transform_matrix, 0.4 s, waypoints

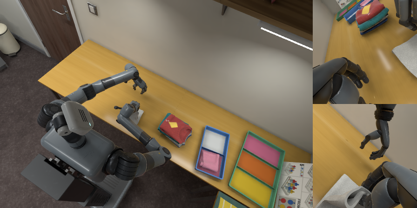R 487 15 926, 0 0 -100, 99 13 0, 0, tips 16 41 122, 24 58 124, 6 58 124, -13 52 121. L 674 83 907, -3 14 -99, -18 97 14, 44, tips 16 -17 124, 26 -77 125, 6 -77 124, -15 -77 121. Base. Camera -33 -331 2115, 48 16 -86, 49 -86 11
right matrix: -0.128 0.992 -0.003 0.487 0.992 0.128 -0.001 0.015 0.000 -0.003 -1.000 0.926; gripper: 0.000; thumb: 0.016 0.041 0.122; index: 0.024 0.058 0.124; middle: 0.006 0.058 0.124; ring: -0.013 0.052 0.121
left matrix: -0.984 -0.175 -0.029 0.674 -0.178 0.974 0.140 0.083 0.004 0.143 -0.990 0.907; gripper: 0.044; thumb: 0.016 -0.017 0.124; index: 0.026 -0.077 0.125; middle: 0.006 -0.077 0.124; ring: -0.015 -0.077 0.121
base: 0.000 0.000 0.000

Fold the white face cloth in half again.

right matrix: -0.155 0.970 -0.188 0.514 0.988 0.153 -0.026 0.018 0.003 -0.189 -0.982 0.912; thumb: 0.022 0.073 0.104; index: 0.023 0.036 0.114; middle: 0.006 0.048 0.119
left matrix: -0.984 -0.175 -0.030 0.674 -0.177 0.974 0.139 0.083 0.004 0.142 -0.990 0.907; thumb: 0.017 -0.017 0.124; index: 0.027 -0.078 0.125
